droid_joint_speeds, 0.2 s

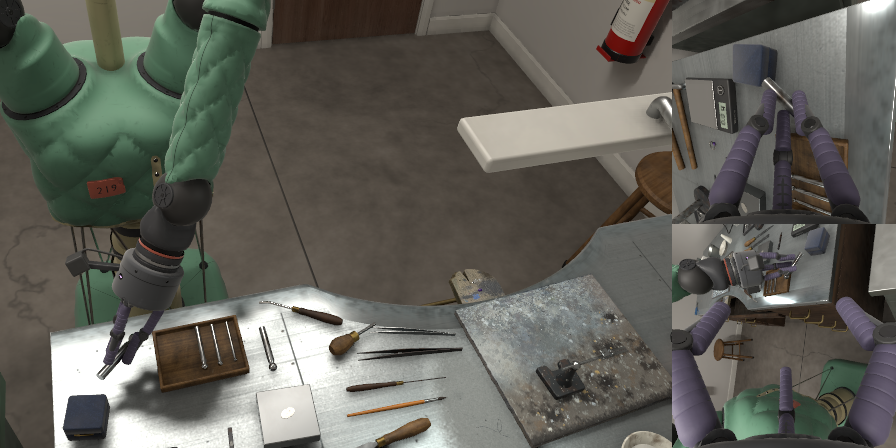R joints 37 -26 30 130 69 48 62, 389 -228 230, 65 58 -49, 50 -81 -29, 102. L joints -13 27 35 87 41 8 75, 595 -54 61, 39 -48 -79, -91 -34 -24, 19. Torso joints 280. Camera 1108 7 873, -61 29 -74, 31 95 11

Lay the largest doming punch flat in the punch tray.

[0.00, 0.00, 0.00, 0.00, 0.00, 0.00, 0.00, 0.00, 0.02, -0.35, 0.45, -0.07, 0.50, -0.28, 0.11, 0.89, 0.000]
